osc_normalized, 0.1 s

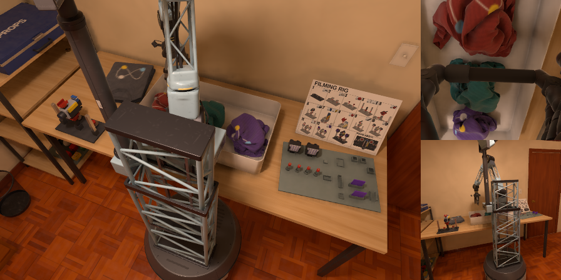R 486 265 287, -1 -1 -100, 100 0 -1, 119, tips 0 -74 176, 30 95 176, 0 69 178, -30 97 176. Base. Camera -507 -310 1181, 57 22 -79, 36 -93 0

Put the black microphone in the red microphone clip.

[-0.120, 0.202, 0.001, 0.000, 0.000, 0.000, -0.38, 0.000, 0.000, 0.000, 0.000, 0.000, 0.000, 0.000, 0.000, 0.000, 0.000, 0.000, 0.000, 0.000, 0.000, 0.000]
